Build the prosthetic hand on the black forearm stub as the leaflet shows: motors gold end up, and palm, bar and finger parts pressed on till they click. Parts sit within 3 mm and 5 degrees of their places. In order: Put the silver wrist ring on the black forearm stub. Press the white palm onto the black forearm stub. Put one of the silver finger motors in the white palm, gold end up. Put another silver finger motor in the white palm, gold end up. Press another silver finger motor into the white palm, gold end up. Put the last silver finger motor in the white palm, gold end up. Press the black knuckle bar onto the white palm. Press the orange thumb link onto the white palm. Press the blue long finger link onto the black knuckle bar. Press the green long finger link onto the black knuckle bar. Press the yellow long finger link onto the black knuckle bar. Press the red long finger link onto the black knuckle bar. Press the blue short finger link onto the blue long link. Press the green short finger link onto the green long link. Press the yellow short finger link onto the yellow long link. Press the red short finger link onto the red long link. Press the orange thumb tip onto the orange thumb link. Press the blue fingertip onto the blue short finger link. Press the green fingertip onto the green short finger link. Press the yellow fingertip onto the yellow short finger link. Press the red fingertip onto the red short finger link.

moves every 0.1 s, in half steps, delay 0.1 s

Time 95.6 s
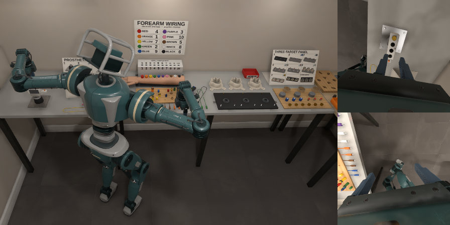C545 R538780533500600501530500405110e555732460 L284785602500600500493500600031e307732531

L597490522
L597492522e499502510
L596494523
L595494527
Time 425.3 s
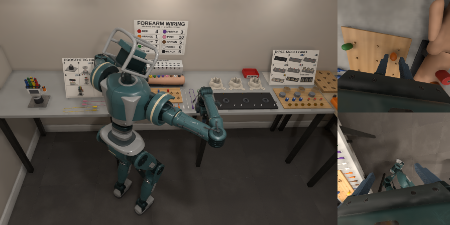C545 R568780522500600500515500401110e574732448 L469826641500600500496500600030e396755629

L500510500
L499510499
L499510499
L500508500
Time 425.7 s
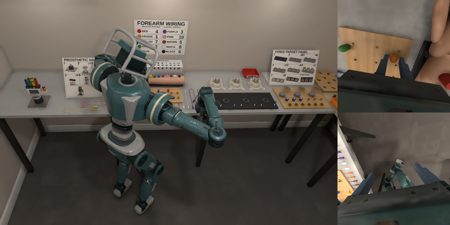C545 R568780522500600500515500401110e574732448 L469828641500600500496500600030e397756629

L501506501
hold
hold
hold
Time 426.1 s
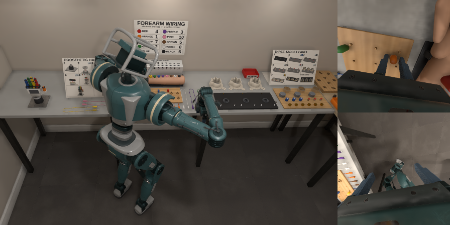C545 R568780522500600500515500401110e574732448 L469829641500600500496500600030e397756629

L500500500500500500470
hold
hold
hold
hold
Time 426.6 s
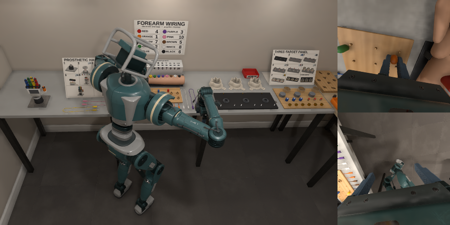C545 R568780522500600500515500401110e574732448 L469829641500600500496500600019e397756629

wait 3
L500494500
L500488500
L499482501
L499478501
